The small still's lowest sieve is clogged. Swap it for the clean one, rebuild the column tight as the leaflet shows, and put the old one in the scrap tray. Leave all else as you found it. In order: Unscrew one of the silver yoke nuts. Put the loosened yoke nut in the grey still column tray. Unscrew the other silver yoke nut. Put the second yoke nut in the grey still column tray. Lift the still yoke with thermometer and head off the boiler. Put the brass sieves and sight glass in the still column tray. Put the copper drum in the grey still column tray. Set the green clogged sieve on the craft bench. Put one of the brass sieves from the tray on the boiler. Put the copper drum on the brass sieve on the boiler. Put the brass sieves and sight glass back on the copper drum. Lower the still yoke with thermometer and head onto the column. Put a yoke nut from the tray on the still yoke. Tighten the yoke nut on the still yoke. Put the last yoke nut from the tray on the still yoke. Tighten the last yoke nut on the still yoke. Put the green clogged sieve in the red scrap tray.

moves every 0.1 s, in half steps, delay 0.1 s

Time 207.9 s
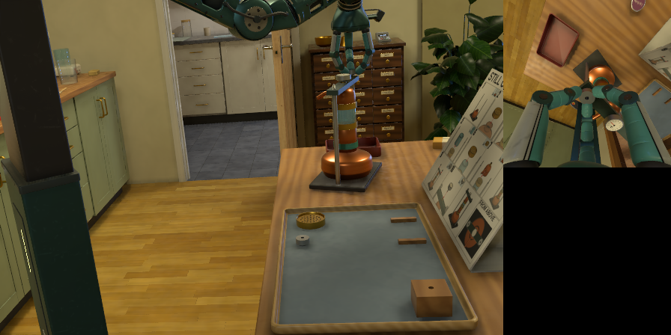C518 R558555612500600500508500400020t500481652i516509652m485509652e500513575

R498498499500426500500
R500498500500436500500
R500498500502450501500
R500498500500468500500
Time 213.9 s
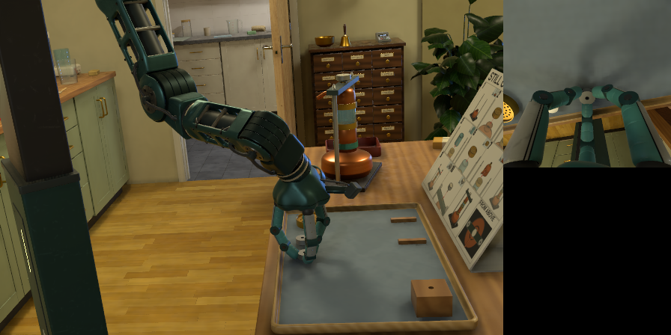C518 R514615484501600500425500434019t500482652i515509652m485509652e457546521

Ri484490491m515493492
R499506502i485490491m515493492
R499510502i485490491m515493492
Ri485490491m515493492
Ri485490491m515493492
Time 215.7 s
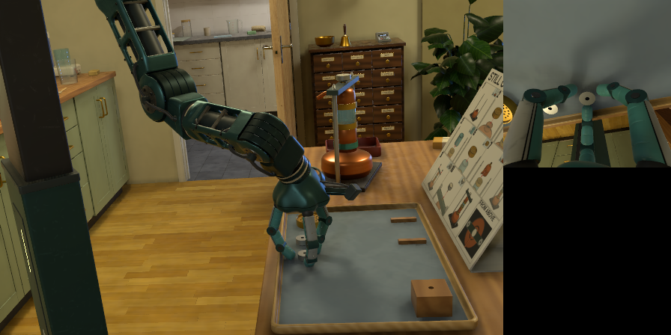C518 R514616484501600500425501434043t500469652i526515651m475514651e457546521

R500502500t500499500i500500501m499500500
R500498500t500508498i491495498m507496498
R500492500t500514497i484491495m514492496
R500484500t500514496i483490493m516491494
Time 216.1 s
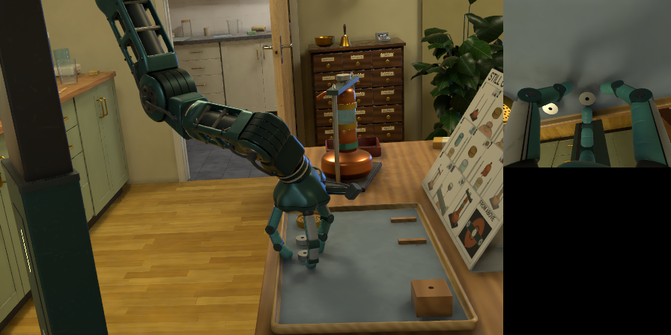C518 R514615484501600500425500434041t500470651i524514651m476514651e457546521

R498474499t500510497i488493495m512493496
R498468499t500492503i510506504m490506504
R500478500i514508506m486508506
hold
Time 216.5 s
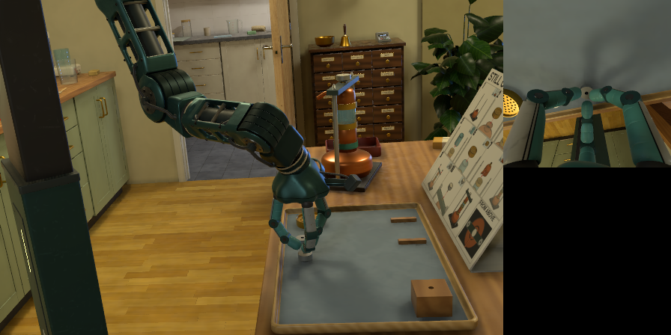C518 R514610484501600500425500434033t500473651i520512650m479512651e456546521

hold
hold
R501486503500502500500t500497500i504502500m497502500
R503470508t500492500i508505500m492504500
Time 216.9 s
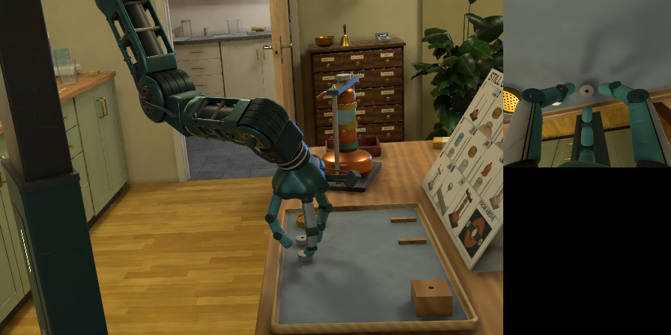C518 R514609484501600500424500435044t500469652i526515652m474515652e456546521

R508452517500504500500t500487500i512507500m488507500
R513440525t500489500
R519432537502504501500
R522430549501506503500
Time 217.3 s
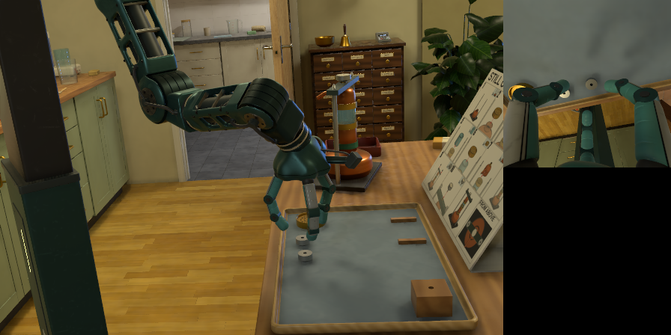C518 R516599488501600500423501436069t500457652i537521652m463521652e456547524

R524434563
R525438577500504500500
R525442581
R525442581502504501500
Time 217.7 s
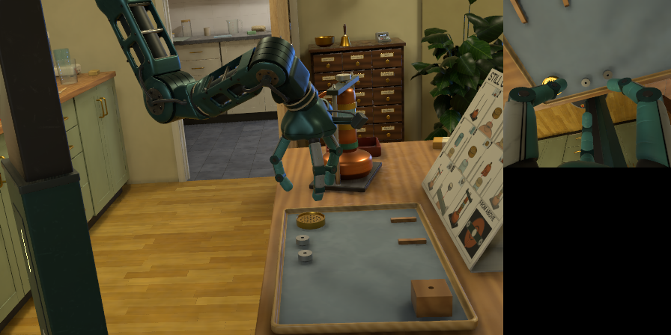C518 R522584504500600500421500439072t500456652i538522652m462522652e458549530

R527444580502504501500
R530444579500504500500
R530444579500504500500
R528444579
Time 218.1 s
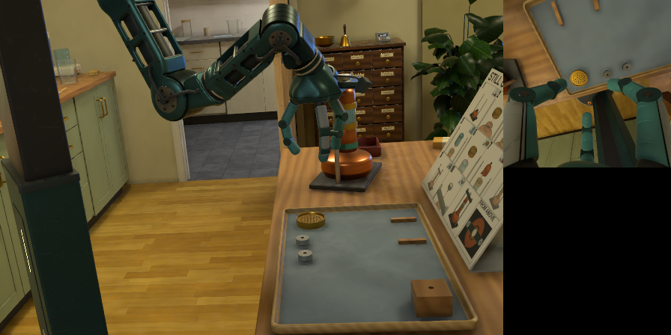C518 R527573518500600499419500441072t500456652i538522652m462522652e463548535

R530442579502504501500
R531440578
R531442578501504498500
R530442579501504498500
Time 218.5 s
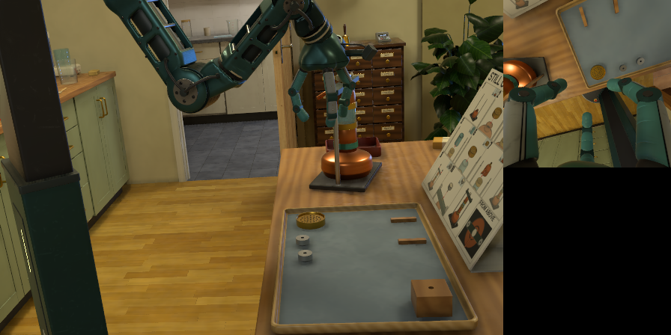C518 R534559537500600500418500443072t500456652i538522652m462522652e471545540

R528446583500504500500
R527452587
R529464587
R528474589502498501500
